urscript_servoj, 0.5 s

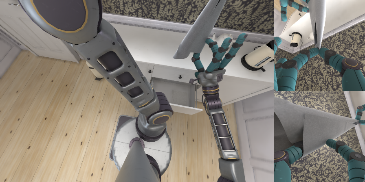R joints 1 110 71 104 50 28 -154, 232 582 1268, -43 73 53, 27 -45 85, 42, tips 0 -36 232, 37 164 206, 0 34 235, -37 164 206. L joints 23 -36 0 83 -30 94 -77, 172 614 1595, 30 40 -87, -80 60 0, 0, tips 0 13 232, 37 -124 232, 0 -14 236, -37 -124 232. Torso joints 61. Camera -38 60 1738, -7 36 -93, 98 19 0
servoj([0.0172, 1.9118, 1.2369, 1.8066, 0.8786, 0.4922, -2.6840]) # right
rq_move(202) # right
set_thumb([0.000, -0.036, 0.232]) # right
set_index([0.037, 0.164, 0.206]) # right
set_middle([0.000, 0.034, 0.235]) # right
set_ring([-0.037, 0.164, 0.206]) # right
servoj([0.4001, -0.6363, -0.0082, 1.4434, -0.5277, 1.6445, -1.3432]) # left
rq_move(255) # left
set_thumb([0.000, 0.013, 0.232]) # left
set_index([0.037, -0.124, 0.232]) # left
set_middle([0.000, -0.014, 0.236]) # left
set_ring([-0.037, -0.124, 0.232]) # left
set_torso([0.061])

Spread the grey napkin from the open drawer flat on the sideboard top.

servoj([0.0723, 1.9147, 1.2530, 1.9005, 0.8882, 0.4353, -2.7052]) # right
set_middle([0.000, 0.033, 0.234]) # right
servoj([0.4002, -0.6361, -0.0082, 1.4437, -0.5282, 1.6436, -1.3429]) # left
set_thumb([0.000, 0.000, 0.227]) # left
set_middle([0.000, 0.008, 0.227]) # left
